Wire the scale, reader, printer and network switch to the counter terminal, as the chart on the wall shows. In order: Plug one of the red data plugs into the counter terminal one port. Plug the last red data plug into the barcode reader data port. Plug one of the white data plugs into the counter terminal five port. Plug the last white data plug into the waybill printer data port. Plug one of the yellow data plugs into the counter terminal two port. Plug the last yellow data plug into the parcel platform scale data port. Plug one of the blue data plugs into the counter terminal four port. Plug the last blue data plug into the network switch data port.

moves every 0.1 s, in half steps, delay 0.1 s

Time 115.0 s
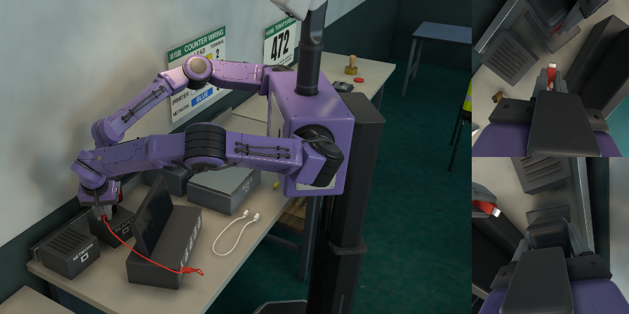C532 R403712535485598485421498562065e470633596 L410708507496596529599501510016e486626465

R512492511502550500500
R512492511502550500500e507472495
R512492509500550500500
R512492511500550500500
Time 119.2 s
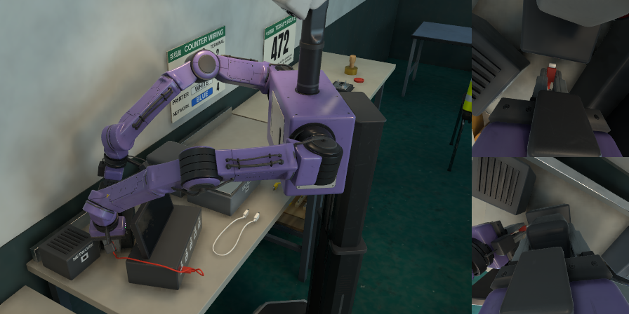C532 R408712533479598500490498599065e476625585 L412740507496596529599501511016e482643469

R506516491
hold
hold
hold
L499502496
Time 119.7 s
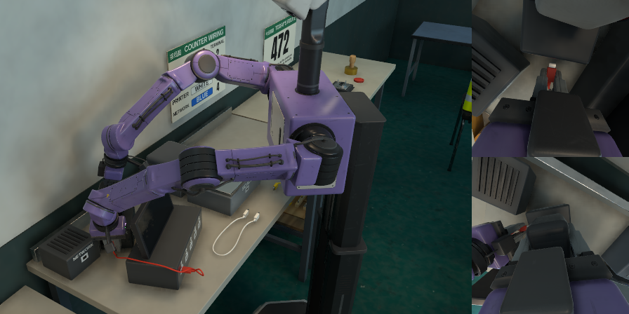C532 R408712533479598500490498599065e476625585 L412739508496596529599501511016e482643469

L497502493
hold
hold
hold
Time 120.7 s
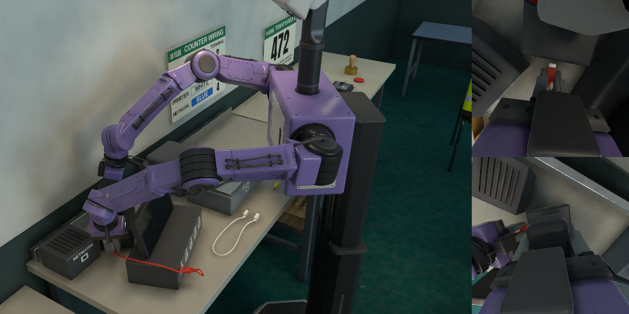C532 R408712533479598500490498599065e476625585 L412740509496596529599501511016e481644470

L497500514
L497500514
L497500514
L496500518
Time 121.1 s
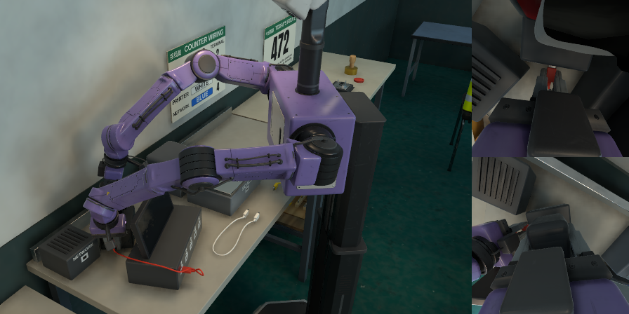C532 R408712533479598500490498599065e476625585 L412740510497596528599500511016e481644472

L496500520
L493500521
L493500523
hold
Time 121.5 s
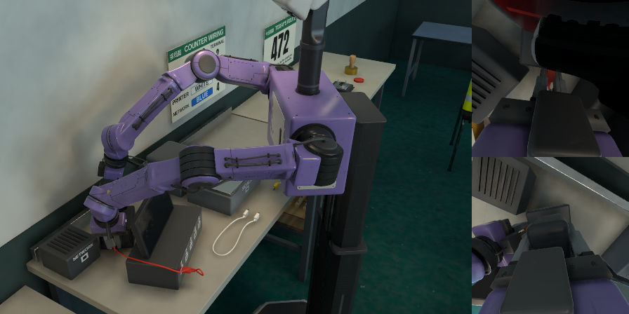C532 R408712532479598500490498599065e476625585 L412740512497596527599500511016e481644473

hold
R498502500500500500500 L498502500500500500500
L498500500502500500500
hold
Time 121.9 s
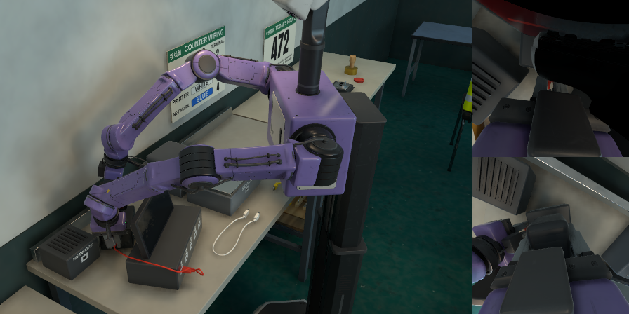C532 R408712533479598500490498599065e476625585 L412740512497596527599500511016e481645474

hold
hold
hold
R498502498 L498500500502500500515
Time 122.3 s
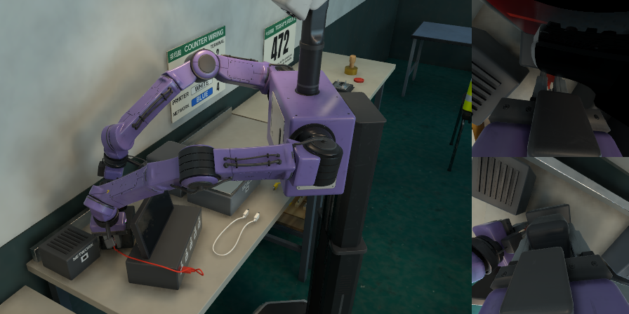C532 R408712533479598500490498600065e476624585 L412740512497596528599500510016e481644473

L498500500504500501514
hold
hold
L498496498
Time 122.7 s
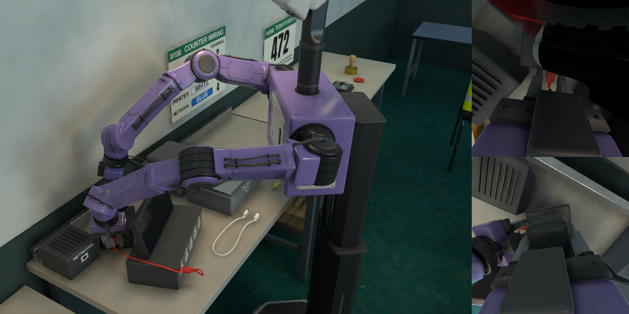C532 R408712533479598500490498600065e476624585 L412740512497596529599500510030e481645473

L497472493
L497442487
L499408477
R498500498 L502386470
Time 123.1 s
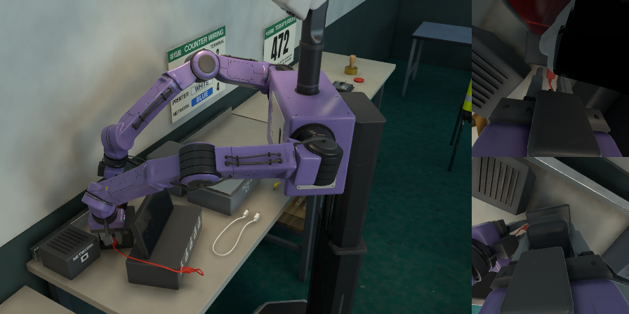C532 R408712533479598500490498600065e476624585 L411732511496596529599501511030e482639470

R497498495502494500500 L505372466
R495494495502486500500 L506366464
R493494492500474500500 L505364466
R492494490498462500500 L507364469
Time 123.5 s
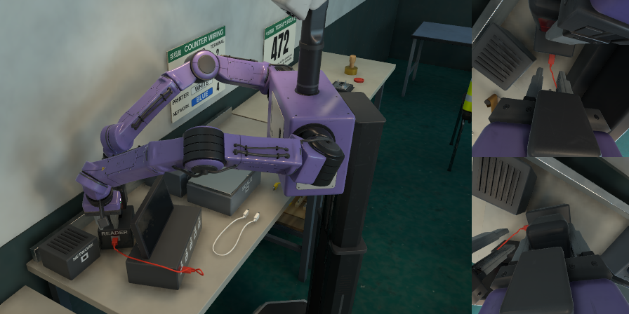C532 R407712532479598500486497599065e476625585 L412714506496596529599501511030e485628466

R492494488500456500500 L507376475
R493492486500450500500 L507396479
R494492489500448500500 L507432485
R492492490502448500500
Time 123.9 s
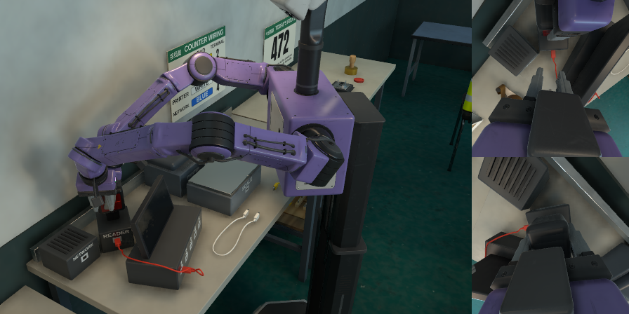C532 R406712530480598494463498593065e474627587 L412695502496596529599501511030e490618462

R492494490500448500500
R490494490500450500500
R490494490500452500500
R492496488500454502500 L502498500
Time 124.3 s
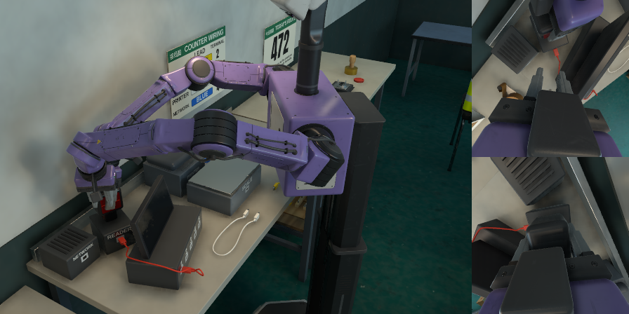C532 R404712529482598489438498579065e473631588 L412693501497596529599500511030e491616461

R496498491500464502500
R499502496502474500525
R498504498
hold
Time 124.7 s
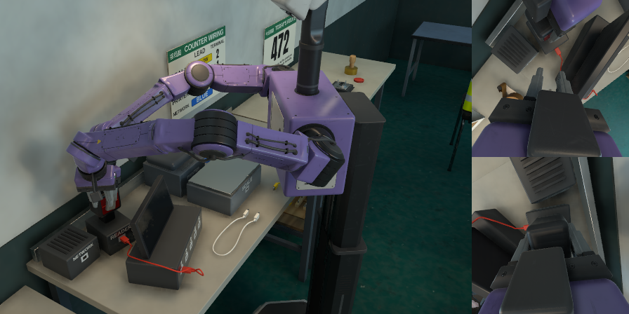C532 R403712527485598486424498565082e472635588 L413692501497596529599500511030e491616462

R500504500500498500500
R500498500
R503478505
R508454510
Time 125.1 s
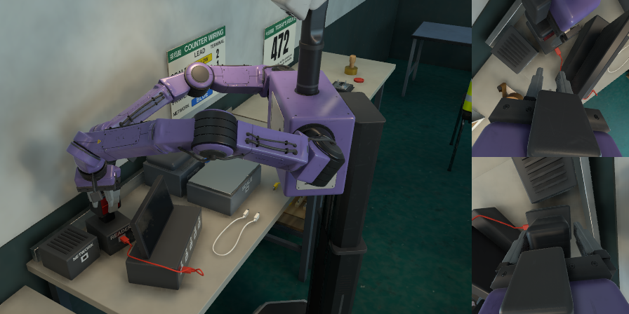C532 R403713527485598486423498564090e472636588 L413692501497596529599500511030e491616462

R512424513e503448531
R514406513
R514408513
R512424513
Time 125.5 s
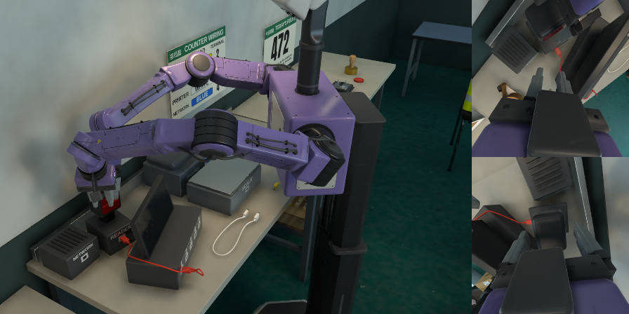C532 R404701529484598485423497564090e472629592 L413692501497596529599500511030e491616462

R508452510
hold
hold
R500498500
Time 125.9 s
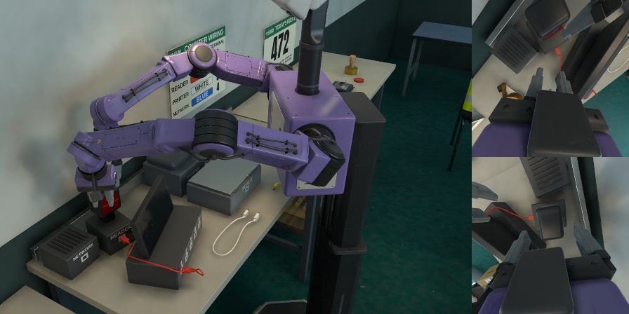C532 R406693530485598485423497564090e474623594 L413692501497596529599500511030e491616462

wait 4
L502498502
hold
hold
L502500502
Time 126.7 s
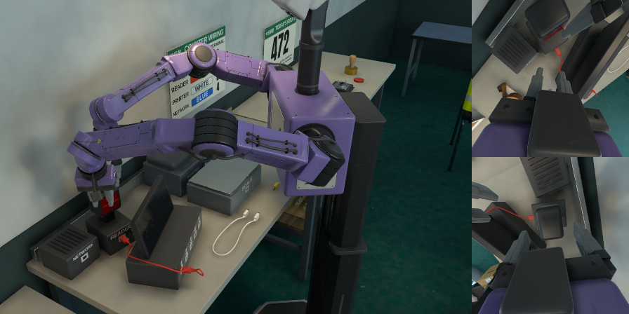C532 R405693530485598485423498564090e474623594 L413692501497596529599500511030e491616462

hold
hold
hold
R509500506500490500460 L504498501502500502505
R518502512502478502460 L508496502503502505500
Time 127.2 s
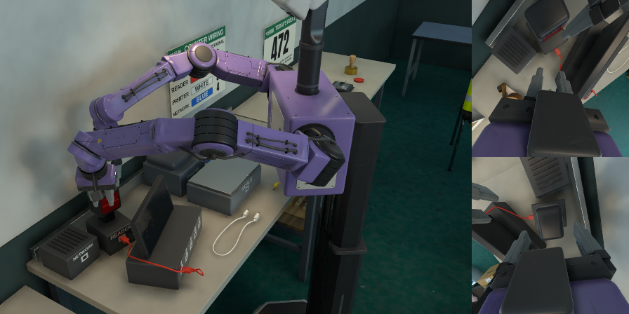C532 R405693530485598485423498564087e474623594 L413692502497596529599500511032e491616462

R528504520502466502460 L511494504505504507497
R535508526503458503475 L515494505508506510500
R536508530503454503500 L519492508510506512500
R538508531503450503500 L521492507511508515500
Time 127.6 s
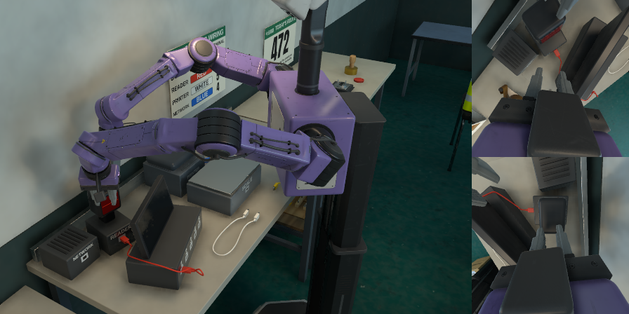C532 R410694534486598484413496549025e474621599 L415692502493594532600504509032e493614459

R538508531503450503500e500496555 L523492509511508515500
R539508529503450503500e501498553 L522490511513508515500
R536508530505450503500e502500549 L524490511513508515500
R537508528505450503500e502500546 L522490511513508515500
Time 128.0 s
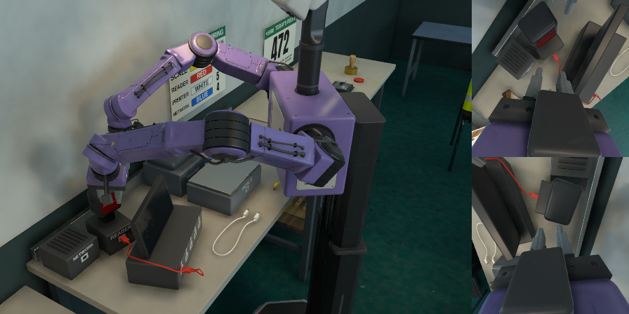C532 R416695539489598482403493523025e474619608 L418690503487591539599512505032e497612453

R537508528503450503500 L524492511513508515500
R537508526503452503500 L522492511513508515500
R537508528503452503500 L522490511513508515500
R538508531503452503500 L523492509511508515500
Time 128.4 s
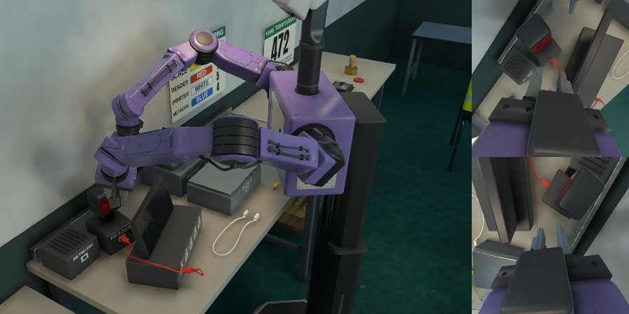C532 R422697544492598482401491492025e474619617 L422689505480586547598522501032e503612445

R538510531503450505500 L525492509511510515500
R538510531503450503500 L523490509513510515500
R536510530505450503500 L523490509513508515500e527520459
R537510528505452503500 L523490509513508515500
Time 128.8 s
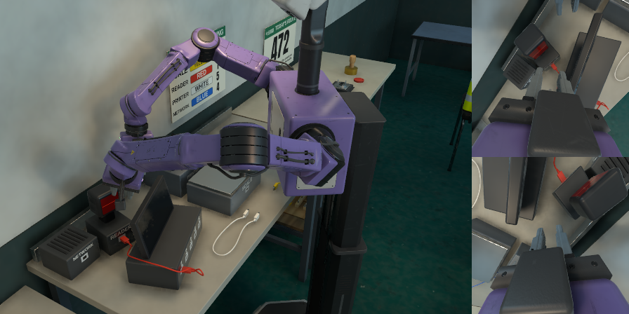C532 R428698548495598482406489468025e475620622 L425688507477582552596529498032e506613441

R537510528505452503500 L523490509513508515500
R537508528503450503500e506514538 L523488509513508515500
R536508530503450503500e508516541 L524488511513508515500
R536510532503450503500 L524488511511508515500
